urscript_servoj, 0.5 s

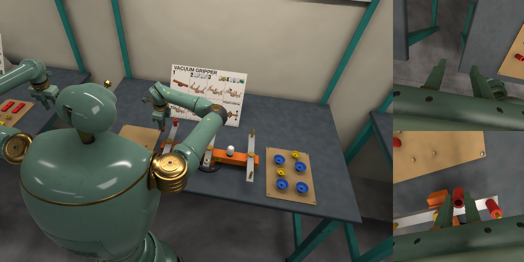R joints 96 25 -93 96 -124 105 132, 479 -84 137, 0 1 -100, 100 -6 0, 20. L joints 128 79 -109 115 142 -121 76, 391 402 242, 0 0 -100, -1 -100 0, 45. Torso joints 338. Base. Camera -360 -377 1019, 69 10 -72, 17 -99 3
servoj([1.6734, 0.4425, -1.6179, 1.6811, -2.1644, 1.8241, 2.2970]) # right
rq_move(209) # right
servoj([2.2378, 1.3836, -1.9046, 2.0010, 2.4747, -2.1177, 1.3286]) # left
rq_move(151) # left
set_torso([0.338])
set_base([0.000, 0.000, 0.0000])

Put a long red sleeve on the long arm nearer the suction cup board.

servoj([1.7383, 0.7523, -1.6408, 1.7400, -2.1242, 1.8424, 2.0736]) # right
rq_move(230) # right
servoj([2.2383, 1.3834, -1.9048, 2.0018, 2.4746, -2.1186, 1.3301]) # left
set_base([0.000, 0.000, 0.0002])
